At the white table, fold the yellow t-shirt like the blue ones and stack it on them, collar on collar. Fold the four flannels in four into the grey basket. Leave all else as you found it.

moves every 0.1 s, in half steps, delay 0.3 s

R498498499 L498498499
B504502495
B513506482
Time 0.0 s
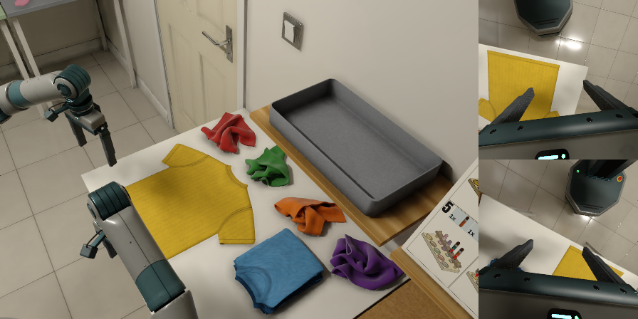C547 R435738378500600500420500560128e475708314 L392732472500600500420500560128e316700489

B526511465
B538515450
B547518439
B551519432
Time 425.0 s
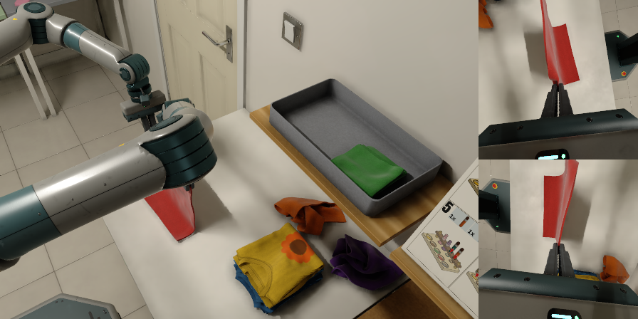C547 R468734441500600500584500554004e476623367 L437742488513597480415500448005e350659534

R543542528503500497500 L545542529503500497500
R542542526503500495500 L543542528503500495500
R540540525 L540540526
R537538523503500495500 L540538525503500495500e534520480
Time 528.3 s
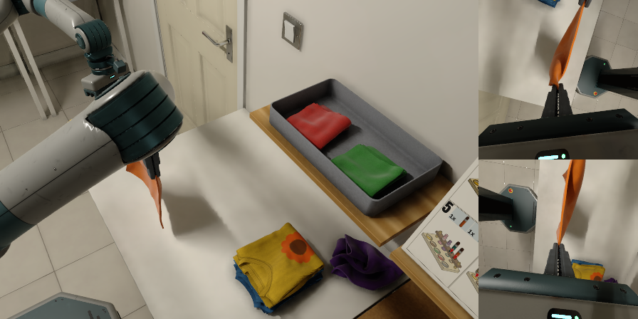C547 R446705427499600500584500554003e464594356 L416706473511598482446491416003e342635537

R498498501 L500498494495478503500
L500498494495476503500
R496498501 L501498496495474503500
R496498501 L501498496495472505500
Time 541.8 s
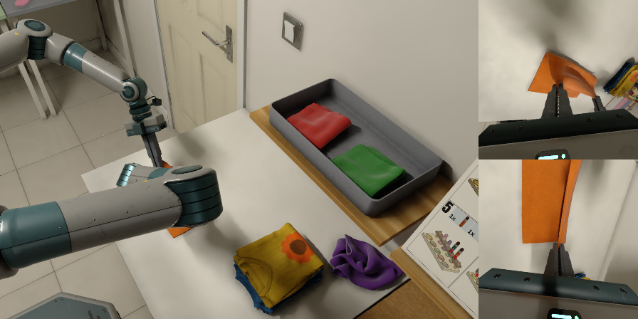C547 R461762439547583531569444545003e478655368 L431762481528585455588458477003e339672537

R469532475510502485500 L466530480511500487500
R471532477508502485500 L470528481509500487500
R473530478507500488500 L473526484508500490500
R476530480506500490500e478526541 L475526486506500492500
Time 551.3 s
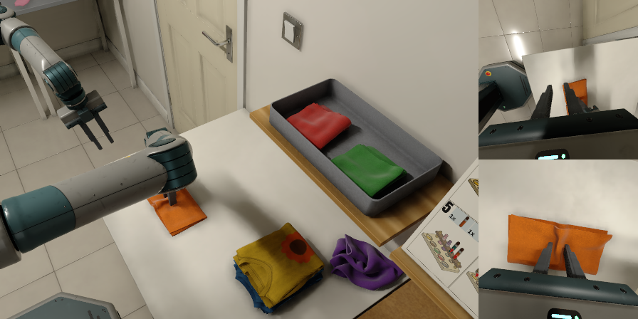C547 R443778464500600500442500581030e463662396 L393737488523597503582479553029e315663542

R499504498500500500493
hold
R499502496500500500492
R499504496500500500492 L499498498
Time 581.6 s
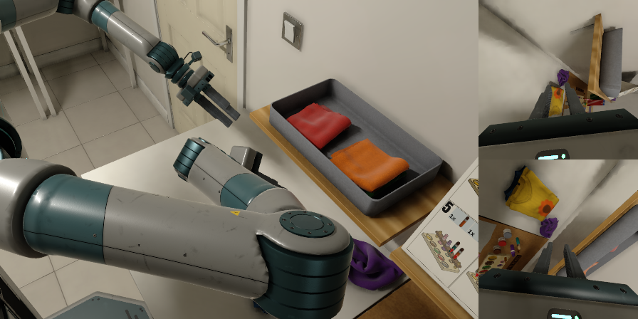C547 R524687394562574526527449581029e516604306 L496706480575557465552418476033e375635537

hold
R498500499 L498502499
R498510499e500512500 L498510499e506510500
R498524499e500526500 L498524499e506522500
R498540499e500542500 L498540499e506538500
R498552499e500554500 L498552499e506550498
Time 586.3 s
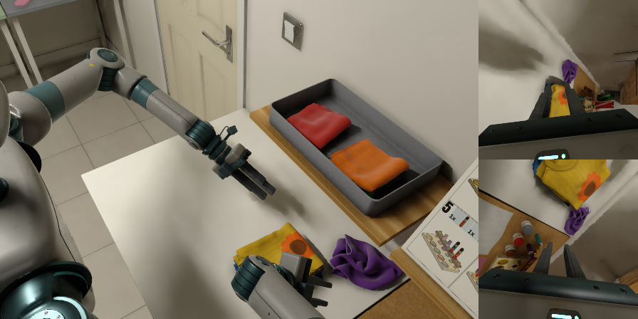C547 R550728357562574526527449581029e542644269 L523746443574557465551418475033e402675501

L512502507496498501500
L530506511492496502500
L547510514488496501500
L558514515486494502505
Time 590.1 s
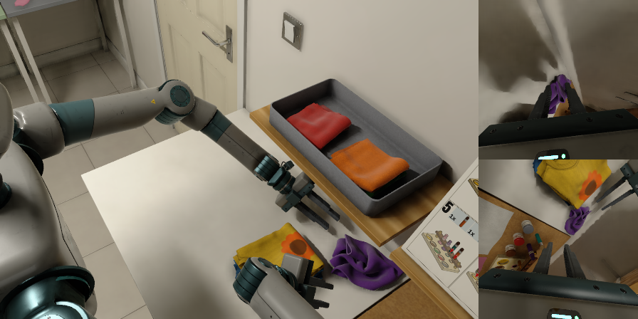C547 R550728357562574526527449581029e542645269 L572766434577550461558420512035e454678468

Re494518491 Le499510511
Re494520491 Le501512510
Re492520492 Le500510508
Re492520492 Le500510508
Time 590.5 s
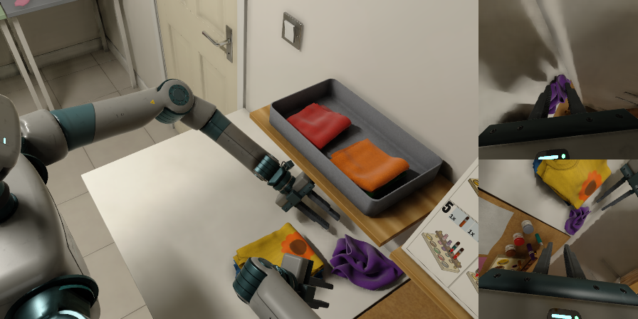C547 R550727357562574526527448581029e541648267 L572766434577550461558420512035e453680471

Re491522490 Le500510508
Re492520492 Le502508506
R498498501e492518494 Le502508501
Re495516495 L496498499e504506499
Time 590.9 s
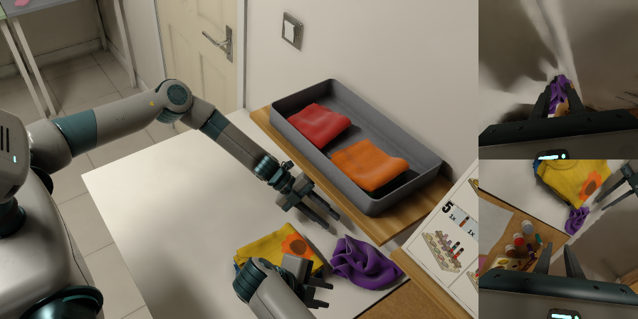C547 R550727357562574526527449581029e539651265 L572766433577550461558420512035e452682474

Re495514497 Le505504497
L496500499
hold
hold
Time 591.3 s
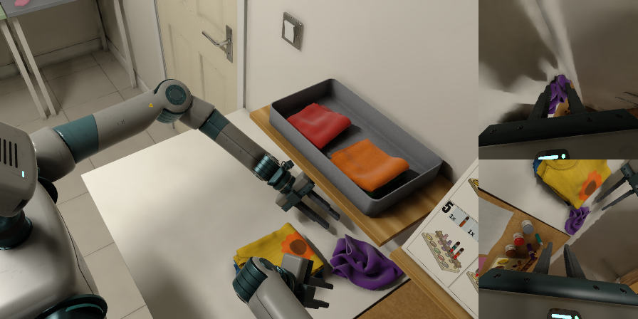C547 R550727357562574526527449581029e538654264 L572766433577550461558420512035e451683475

hold
L502502499500504500500
L506504500500506500500
L511506501499510498500
L513508501500510500503
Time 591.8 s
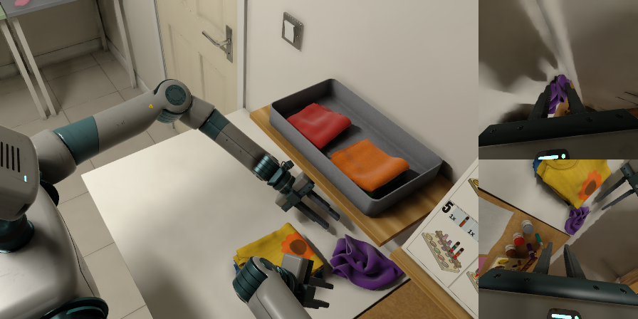C547 R550727357562574526527449581029e538654263 L572766434577550461558420512035e451683475

L515510500500512500500e537510459
L516508500500514500495
L516510498500516500500
L517510495500516500500
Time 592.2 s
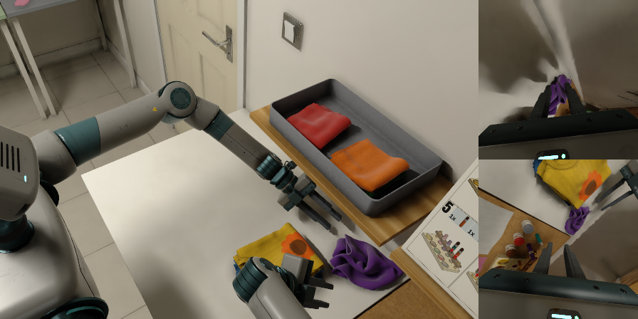C547 R551728357562574526527449581029e538654263 L574768434575550457559420509038e457681469

L517510493500516500500e533542454
L516510491500516500500e527550455
L516508490499516498500e523558456
L515508488500514500500e519558456
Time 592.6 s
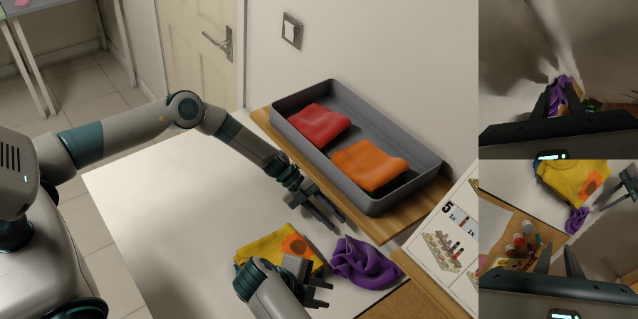C547 R550728357562574526527449581029e538654263 L578770433570550449560420503034e462685462

L514508484500510500503e519552456
L516506483e514546461
L514504482499502498495
L514502484
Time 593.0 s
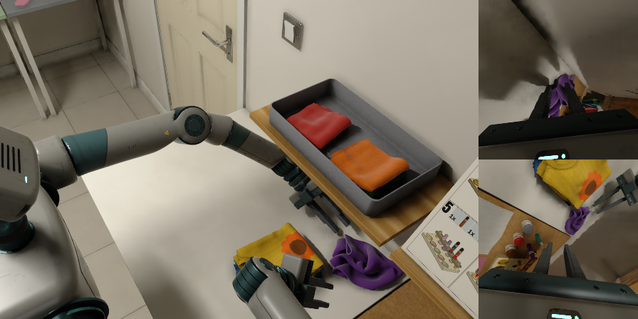C547 R550727357562574526527449581029e538654263 L581772431565550443560420498037e465692456

L512500484
L511498487500498500500
L510498489e506526478
L508498490e505526480
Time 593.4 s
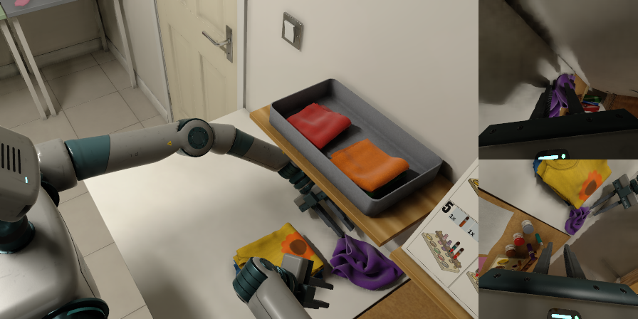C547 R550728357562574526527449581029e538654263 L584773428565549442559420498032e467697451

Le502524485
hold
hold
hold
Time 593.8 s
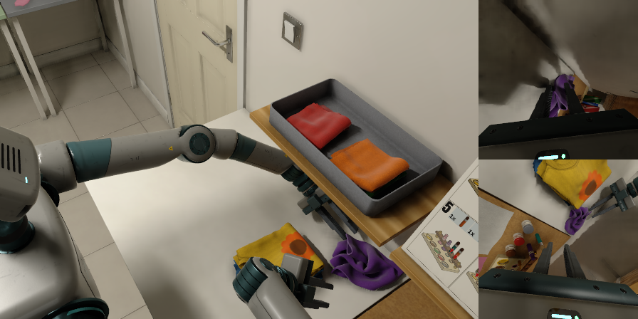C547 R550727357562574526527449581029e538654263 L586773427565550443560420498032e468699449

L496496499
hold
L498496499
L499496496502500499500
L502496493502500499503
L504496491
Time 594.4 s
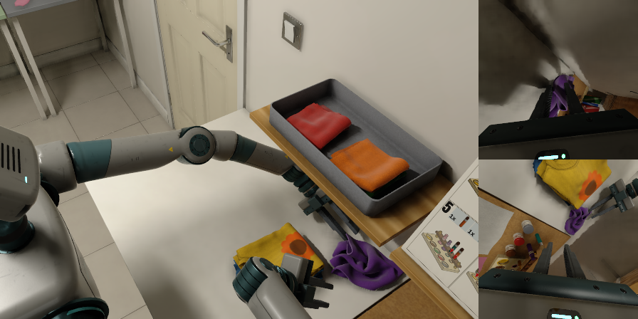C547 R550728357562574526527449581029e538654263 L586773427565550443560420498032e468700449

L502498491500500500488
L497500495e499524490
L491502498500500500494e496522501
L490502501
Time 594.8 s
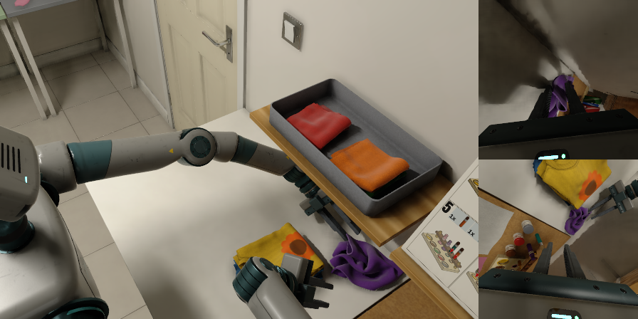C547 R550728357562574526527449581029e538654263 L588773425565550443560420498022e469700447

L490502501499500498495
L491502498
L492502500500500500495
L492502500
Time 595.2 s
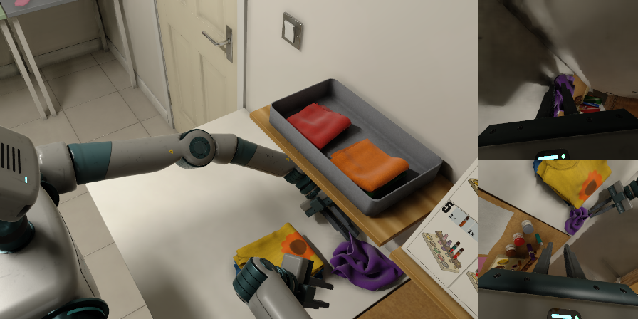C547 R550728357562574526527449581029e538654263 L587774425565550443560420498011e467702448

L490502501e494516502
L490502501
hold
hold
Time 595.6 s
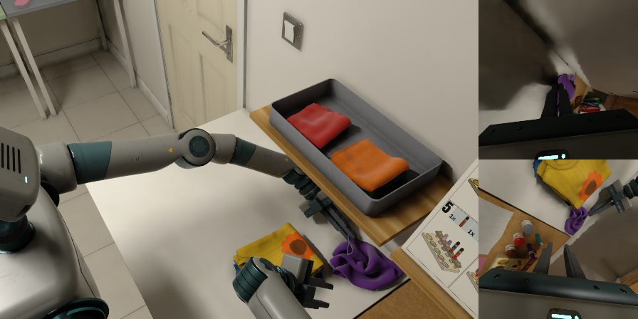C547 R551728357562574526527449581029e538654263 L587774425565550443560420497005e467702449

L496494499
hold
hold
hold
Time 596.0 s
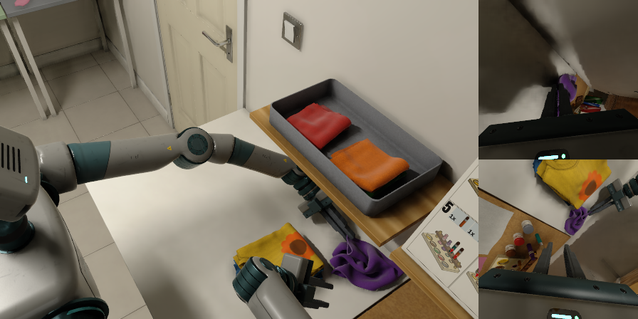C547 R550728357562574526527449581029e538654263 L586775425565550443560420498005e466703450

hold
hold
hold
L493494498
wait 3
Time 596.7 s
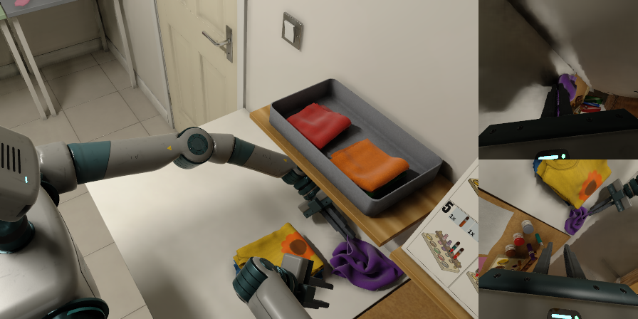C547 R550728357562574526527449581029e538654263 L586775425565550443560420497005e466703450

hold
Le498518494
hold
Le493528498
hold
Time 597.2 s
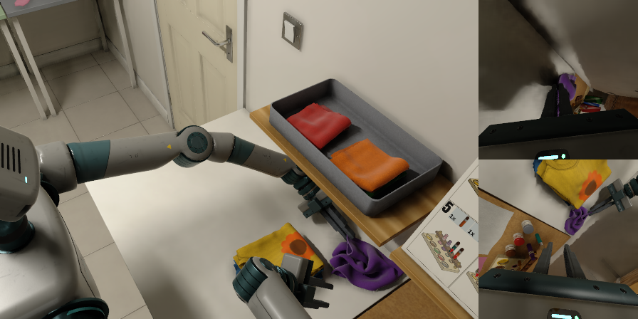C547 R550728357562574526527449581029e538654263 L586774425565550443560420497005e466703451

Le493532498
hold
Le493532496
hold
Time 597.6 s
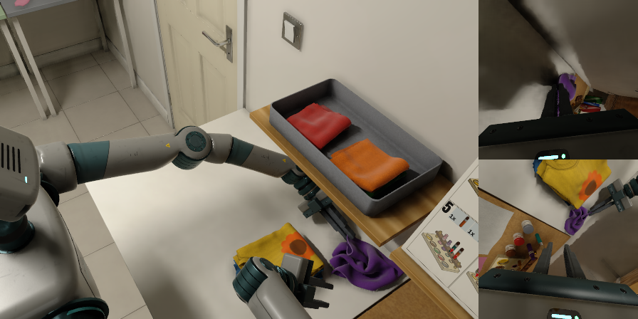C547 R550728357562574526527449581029e538654263 L586774425565550443560420497005e464706452

Le494532491
hold
L496498499e494534487
Le496530486
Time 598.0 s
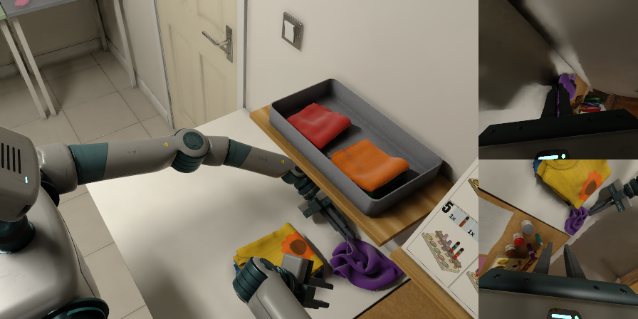C547 R550728357562574526527449581029e538654263 L586775425565550443560420497005e463709453

hold
Le498528484
hold
Le499530480
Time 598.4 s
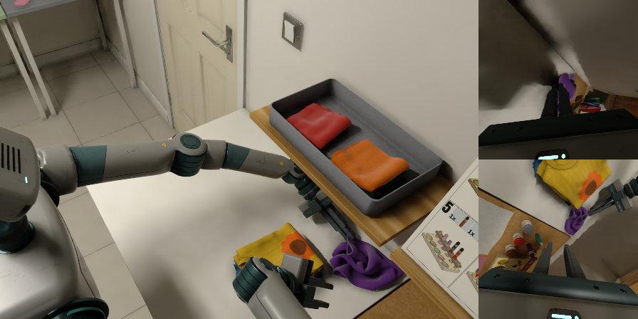C547 R550728357562574526527449581029e538654263 L586775425565550443560420497005e461714453

Le501526479
Le500528477
Le502524477
hold
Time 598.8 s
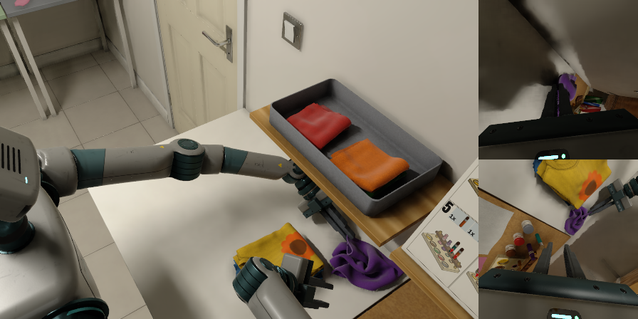C547 R550727357562574526527449581029e538654263 L586774425565550443560420497005e460718451

Le503520474
hold
L491492505e496522485
L485484512500496500500e482520511
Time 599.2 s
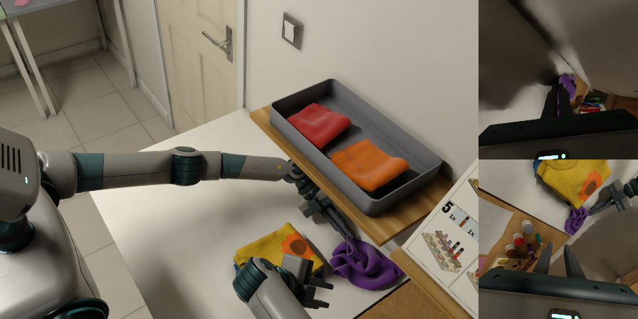C547 R550728357562574526527449581029e538654263 L586775425565550443560420497005e460722449

L477474523502494499500e470522533
L471470531502494501500
L467472538502494501500
L464474543504494499500
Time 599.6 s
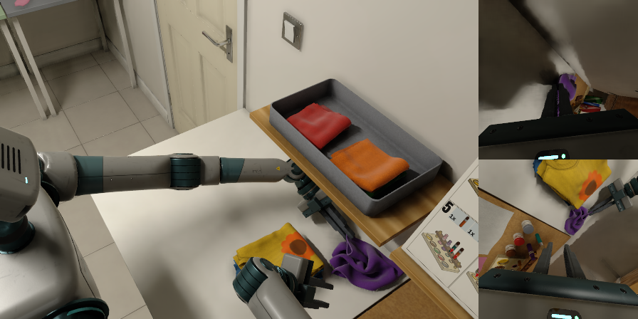C547 R551728357562574526527449581029e538654263 L585773426566550444560420498005e457726450

L461480548505494497500
L459482555507494496500
L454484560507494496500
L452486567509494495500
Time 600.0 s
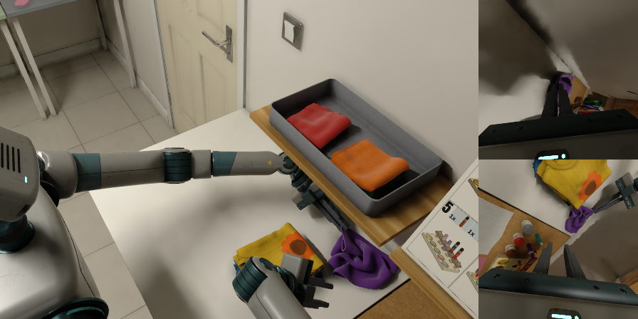C547 R550728357562574526527449581029e538654263 L579769434568552448560420498004e449728460

L449486572509494494500
L447486574509494494500
L446486577509492495500
L444486577510492497500e441508541
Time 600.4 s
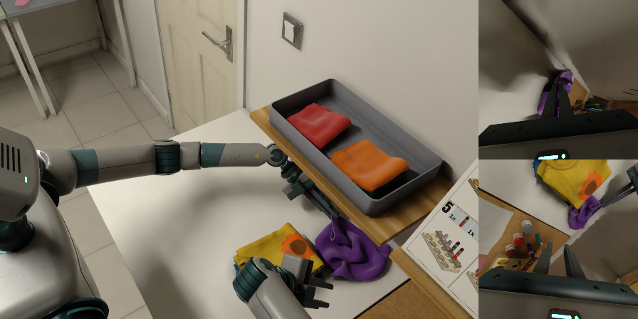C547 R550728357562574526527449581029e538654263 L573767443571553453558419497004e439729469

L443484580512492497500e440506539
L441484580514492496500
L439484583514492498500
L437484583515492500500
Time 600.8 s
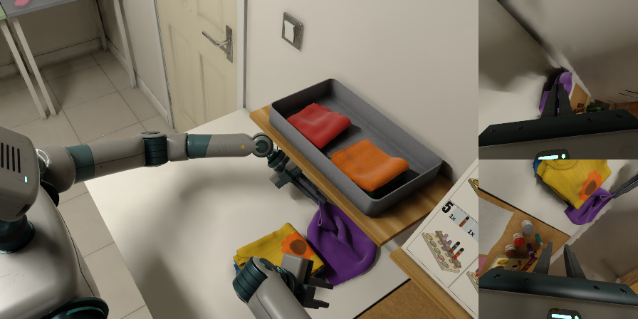C547 R550728357562574526527449581029e538654263 L565765455574553459556418495004e428730478

L437484583515492500500
L437482581516492500500
L438482579516492500500
L440480576516492498500
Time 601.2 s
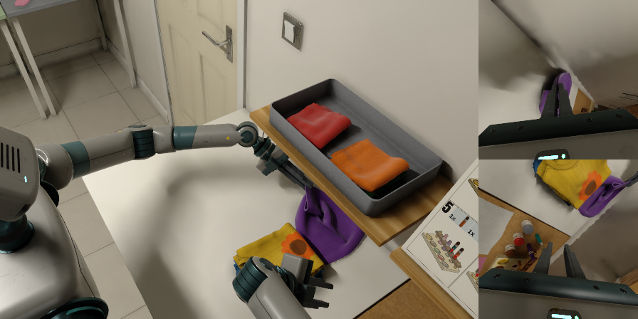C547 R550727357562574526527449581029e538654263 L554763471576556468556418490004e417728485

L441478574513488501500
L440476570508482506500
L442474568503476512500
L443472565502472514500
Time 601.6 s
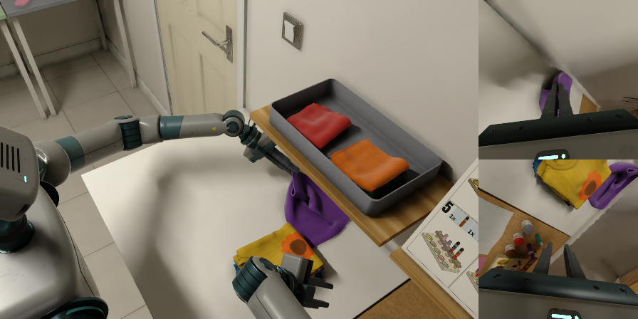C547 R550727357562574526527449581029e538654263 L544760484578558478556419486004e406725491

L446470560502472514500
L447468558502472514500
L448468553502474514500
L451468548500476515500
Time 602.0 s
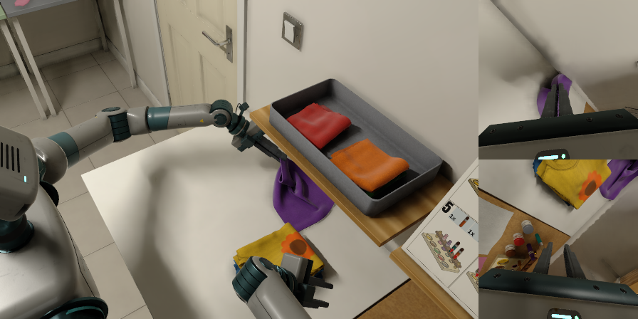C547 R550727357562574526527449581029e538654263 L535756495576564490564423493004e398720496

L452468546499478513495
L457470539501480510500
L460472536501482510500
L463474531501482510500
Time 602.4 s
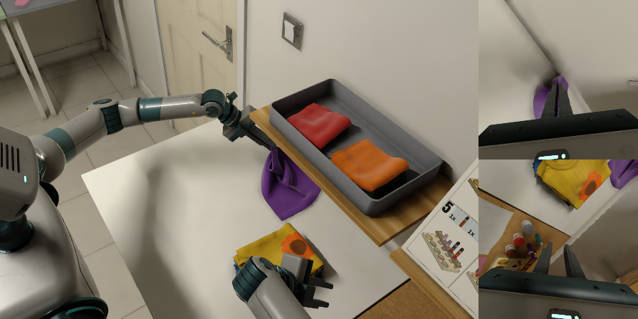C547 R550727357562574526527449581029e538654263 L528751503572569500569428501004e394715499

L471478524500486508500
hold
hold
hold
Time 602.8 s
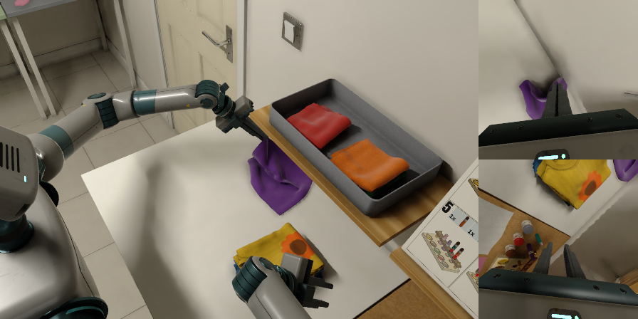C547 R550727357562574526527449581029e538654263 L521747510567573508573432509002e391712501

L498498501
hold
hold
L498496499
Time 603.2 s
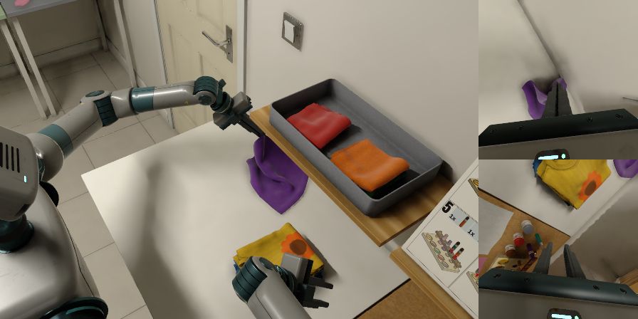C547 R550727357562574526527449581029e538654263 L520746511567574509573433510002e391711501

R498490499e501494502 L498488499e504488501
R498476499e501480502 L498476499e504474501
R498458499e501462502 L499458498e504458501
R498442499e500448500 L499440498e506448500
R498434499e498442501 L499432498e508444500
R499440498e500446500 L498440499e506448498
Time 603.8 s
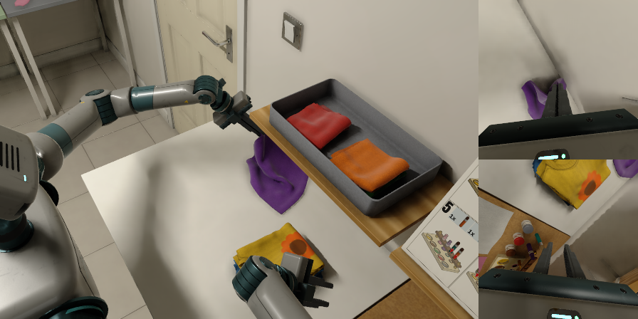C547 R550724357562574526527449581029e538652263 L520743511567574509573433510002e391708501

R499442498e501446502 L498444499e506448498
R499444498e501446502 L498446499e506448498
R498446501e501448504 L499444498e506448498
R498448499e501450504 L498446499e506450498
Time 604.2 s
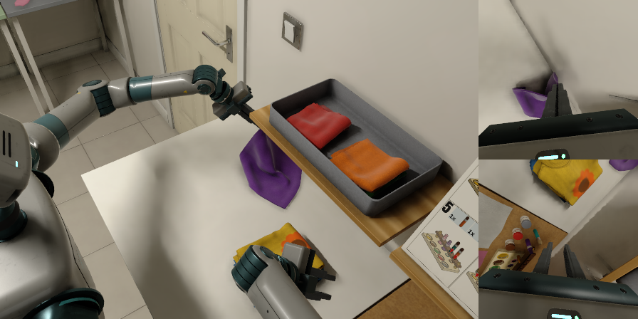C547 R550714357562574526527449581029e537642263 L520733511567574509573433510002e391699501

R498448499e501450504 L498446499e506450498
R498448499e501450502 L498448499e506450498
R498456499e503456503 L498456499e506454498
R498472499e503468505 L498470499e503466497
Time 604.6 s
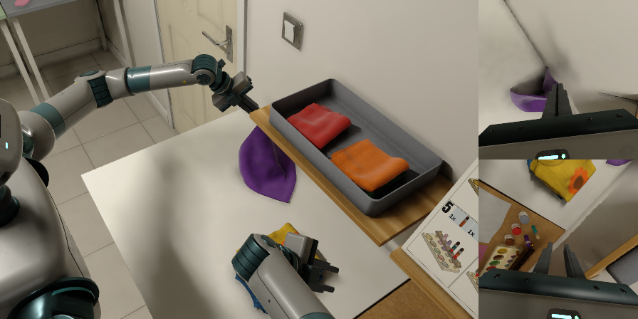C547 R550706357562574526527449581029e537633263 L520724511567574509573433510002e391690501

hold
hold
L499498498
hold
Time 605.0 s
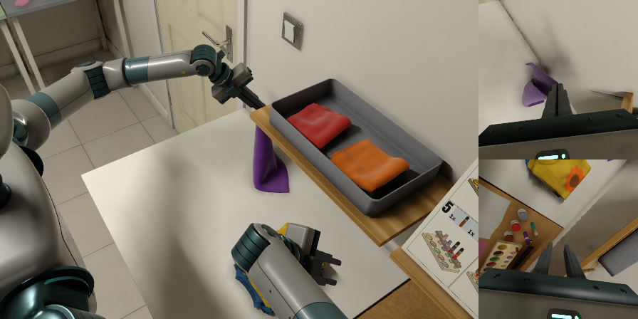C547 R550700357562574526527449581029e538627263 L520719511567574509573433510002e391684501

hold
hold
R496500501503500505500 L493488496499498502500
R493504506506500509500 L485480492500496506500
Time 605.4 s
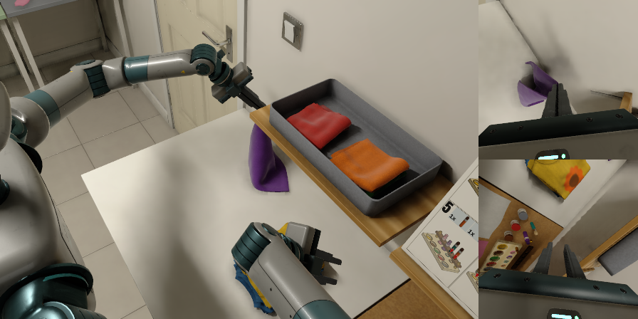C547 R550700357562574526527449581029e538627263 L520719511567574509573433510002e391684501

R490508509508500514500 L480472487498494509500
R488510509509498516500 L475470484498494509500
R486512510512498520500 L475470484497492511500
R485512512512498520500 L473468484497492511500
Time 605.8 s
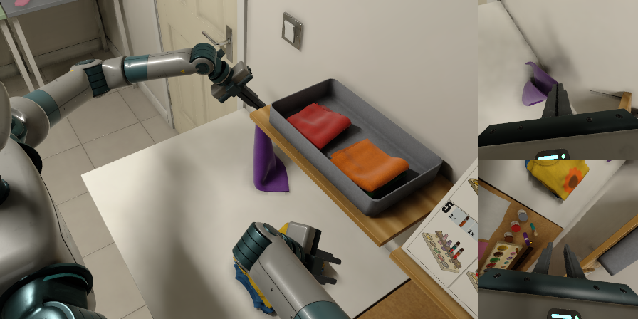C547 R550701358560575527529448580029e537628262 L519717510565575510574434511002e391682502

R483514513512498522500 L470464481495492514500
R483514515513498524500 L468464480495492514500
R483514515515498525500 L467462478495492514500
R482514517515498525500 L467462478496490516500
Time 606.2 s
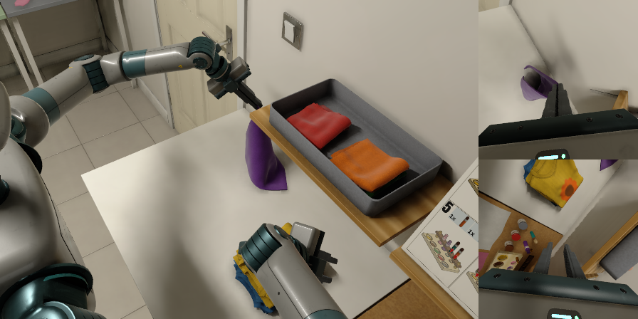C547 R548703360551580532534447577029e536630258 L515713507560579511577439515002e391679503

R482514517516498527500 L465460476496490516500
R480516518516498529500 L464460474496490516500
R480516518518498528500 L462460473496490518500
R478516518518498530500e492516479 L461460471496488518500
